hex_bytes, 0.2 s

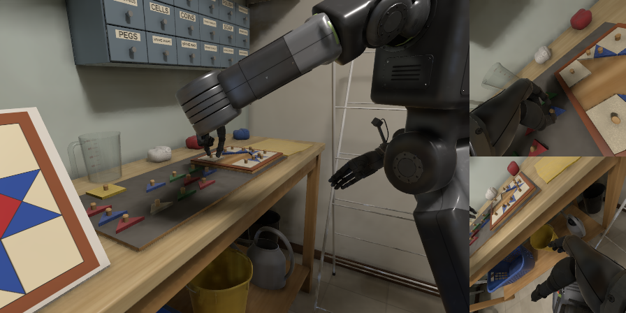R 355 313 862, -71 45 -54, -36 42 83, 96, tips 15 -12 123, 21 106 124, 4 106 125, -13 107 122, -28 104 102. L -73 225 887, 0 100 0, 84 0 -54, 11, tips 15 -29 125, 15 -65 125, 6 -43 74, -10 -40 66, -21 -39 59. Base. Camera 305, 0 26 97, 100 1 0

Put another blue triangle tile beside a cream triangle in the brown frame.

80080080080080080000080080080080080080080080080080080080080080080055D7237F97F48057F3E42800800800800800800800800800800800800800800800800800800
